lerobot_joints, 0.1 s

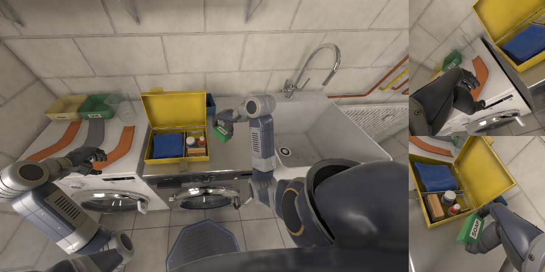R joints 27 29 -17 113 28 -105 -17, 471 -221 126, 1 0 -100, 92 39 0, 73, tips 15 3 125, 23 91 125, 6 92 125, -10 43 56, -22 42 51. L joints 21 20 5 118 23 -101 -25, 454 290 114, 9 -2 -100, -98 18 -9, 36, tips 15 -21 124, 21 -72 125, 4 -72 125, -12 -73 122, -28 -75 109. Torso joints 592. Base. Head -17 51. Camera 105 -22 597, 60 -18 -78, -29 -96 0
{"right_j1.pos": 27.2, "right_j2.pos": 29.1, "right_j3.pos": -16.6, "right_j4.pos": 113.0, "right_j5.pos": 28.2, "right_j6.pos": -105.2, "right_j7.pos": -17.1, "right_grip.pos": 76, "right_thumb_x.pos": 15.4, "right_thumb_y.pos": 3.5, "right_thumb_z.pos": 124.6, "right_index_x.pos": 23.4, "right_index_y.pos": 91.2, "right_index_z.pos": 125.3, "right_middle_x.pos": 6.3, "right_middle_y.pos": 91.5, "right_middle_z.pos": 125.2, "right_ring_x.pos": -10.1, "right_ring_y.pos": 43.5, "right_ring_z.pos": 55.6, "right_little_x.pos": -22.1, "right_little_y.pos": 42.3, "right_little_z.pos": 50.7, "left_j1.pos": 21.5, "left_j2.pos": 20.4, "left_j3.pos": 5.2, "left_j4.pos": 117.6, "left_j5.pos": 22.8, "left_j6.pos": -101.1, "left_j7.pos": -25.4, "left_grip.pos": 38, "left_thumb_x.pos": 15.1, "left_thumb_y.pos": -21.0, "left_thumb_z.pos": 124.3, "left_index_x.pos": 21.0, "left_index_y.pos": -72.2, "left_index_z.pos": 124.8, "left_middle_x.pos": 4.1, "left_middle_y.pos": -72.1, "left_middle_z.pos": 125.1, "left_ring_x.pos": -12.4, "left_ring_y.pos": -72.5, "left_ring_z.pos": 121.8, "left_little_x.pos": -27.6, "left_little_y.pos": -74.7, "left_little_z.pos": 109.1, "t1.pos": 591.7, "forward.pos": 0.0, "left.pos": 0.0, "turn_left.pos": 0.0, "pan.pos": -17.0, "tilt.pos": 51.2}

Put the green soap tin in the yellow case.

{"right_j1.pos": 23.9, "right_j2.pos": 34.5, "right_j3.pos": -17.5, "right_j4.pos": 106.9, "right_j5.pos": 33.0, "right_j6.pos": -104.9, "right_j7.pos": -20.0, "right_grip.pos": 61, "right_thumb_x.pos": 16.2, "right_thumb_y.pos": 22.1, "right_thumb_z.pos": 124.3, "right_index_x.pos": 22.8, "right_index_y.pos": 81.5, "right_index_z.pos": 125.6, "right_middle_x.pos": 6.2, "right_middle_y.pos": 83.0, "right_middle_z.pos": 124.4, "right_ring_x.pos": -10.2, "right_ring_y.pos": 43.7, "right_ring_z.pos": 55.5, "right_little_x.pos": -21.7, "right_little_y.pos": 42.3, "right_little_z.pos": 50.6, "left_j1.pos": 21.5, "left_j2.pos": 20.4, "left_j3.pos": 5.2, "left_j4.pos": 117.6, "left_j5.pos": 22.8, "left_j6.pos": -101.2, "left_j7.pos": -25.4, "left_grip.pos": 37, "left_thumb_x.pos": 15.4, "left_thumb_y.pos": -20.6, "left_thumb_z.pos": 123.7, "left_index_x.pos": 21.0, "left_index_y.pos": -72.1, "left_index_z.pos": 124.8, "left_middle_x.pos": 4.3, "left_middle_y.pos": -72.0, "left_middle_z.pos": 124.9, "left_ring_x.pos": -12.5, "left_ring_y.pos": -72.3, "left_ring_z.pos": 122.0, "left_little_x.pos": -28.3, "left_little_y.pos": -74.0, "left_little_z.pos": 109.8, "t1.pos": 591.8, "forward.pos": 0.0, "left.pos": -0.1, "turn_left.pos": 0.0, "pan.pos": -17.1, "tilt.pos": 51.2}
